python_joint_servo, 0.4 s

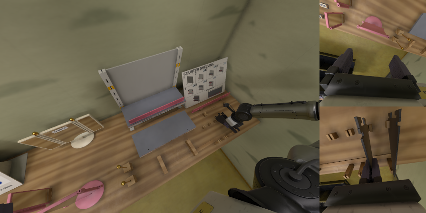R joints 55 105 -107 115 73 -40 24, 183 -572 94, 0 1 -100, -14 -99 -1, 3. L joints -12 121 20 131 117 -75 46, 351 341 440, 0 0 -100, 0 -100 0, 94. Torso joints 413. Head -35 58. Camera 216 -39 768, 43 -30 -85, -57 -82 0
right.servo_j([0.961, 1.830, -1.873, 2.008, 1.277, -0.705, 0.425])
right.gripper.move(0.003)
left.servo_j([-0.208, 2.104, 0.358, 2.286, 2.044, -1.318, 0.806])
left.gripper.move(0.094)
torso.move(0.413)
head.move(-0.610, 1.012)

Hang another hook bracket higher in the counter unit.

right.servo_j([0.973, 1.943, -1.706, 2.147, 1.350, -0.880, 0.408])
right.gripper.move(0.000)
head.move(-0.607, 1.012)
